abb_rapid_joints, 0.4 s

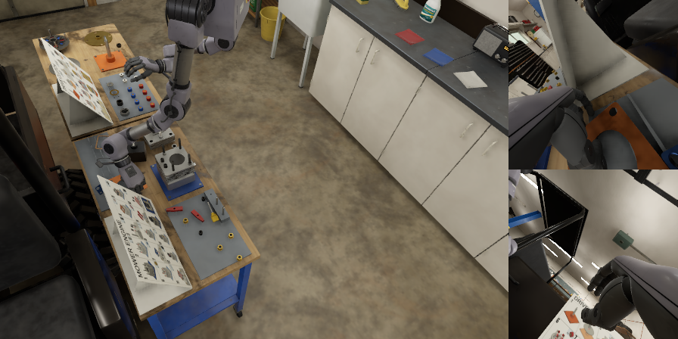R joints -7 -1 77 121 -64 -132, 412 -1 217, 64 69 -33, 11 34 93, 30, tips 15 24 125, 22 69 125, 5 70 125, -13 69 122, -33 70 109. L joints 2 10 50 -12 -82 146, 243 455 -5, 1 0 -100, 81 -59 0, 25, tips 15 -19 108, 23 -74 109, 5 -43 74, -11 -40 66, -27 -38 60. Torso joints 721. Base. Camera -319 1189 1256, 6 -62 -78, -97 -21 9
T_ROB_R: MoveAbsJ [-7.3,-1.0,77.1,121.4,-63.8,-132.4], vmax, fine, tool0;
T_ROB_R: g_MoveTo 30.0;
T_ROB_R: Set_thumb [14.9,24.3,124.5];
T_ROB_R: Set_index [22.4,69.0,125.4];
T_ROB_R: Set_middle [5.0,69.7,125.3];
T_ROB_R: Set_ring [-12.8,69.3,121.8];
T_ROB_R: Set_little [-33.0,70.4,109.3];
T_ROB_L: MoveAbsJ [2.3,10.1,50.1,-12.4,-82.0,146.0], vmax, fine, tool0;
T_ROB_L: g_MoveTo 25.2;
T_ROB_L: Set_thumb [15.3,-18.5,108.0];
T_ROB_L: Set_index [23.4,-74.1,108.7];
T_ROB_L: Set_middle [5.0,-43.4,74.1];
T_ROB_L: Set_ring [-11.3,-39.8,66.4];
T_ROB_L: Set_little [-27.0,-37.5,59.9];
Set_torso [721.0];
Set_base [0.0,0.0,0.0];

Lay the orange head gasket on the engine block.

T_ROB_R: MoveAbsJ [-7.4,-1.0,77.3,121.3,-63.8,-132.3], vmax, fine, tool0;
T_ROB_R: g_MoveTo 30.3;
T_ROB_R: Set_thumb [14.8,24.1,124.6];
T_ROB_R: Set_index [22.3,68.9,125.6];
T_ROB_R: Set_middle [5.0,69.1,125.8];
T_ROB_R: Set_ring [-13.2,69.8,121.8];
T_ROB_R: Set_little [-33.1,70.2,109.3];
T_ROB_L: MoveAbsJ [2.5,10.1,49.4,-12.3,-81.6,145.9], vmax, fine, tool0;
T_ROB_L: g_MoveTo 16.7;
T_ROB_L: Set_thumb [15.4,-24.3,107.9];
T_ROB_L: Set_index [23.2,-67.4,109.7];
T_ROB_L: Set_middle [5.0,-43.4,73.5];
T_ROB_L: Set_little [-27.0,-38.3,59.4];
Set_base [0.2,-0.1,0.0];
